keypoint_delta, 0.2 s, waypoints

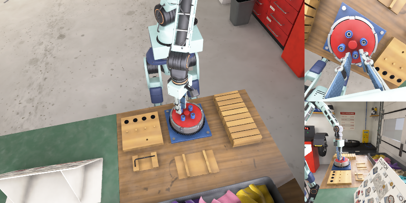R 29 794 592, 0 100 0, -60 0 -80, 26. Base. Camera 903, -10 77 62, 99 13 0

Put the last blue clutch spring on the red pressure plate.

R500500500503500503497500496 B500500500
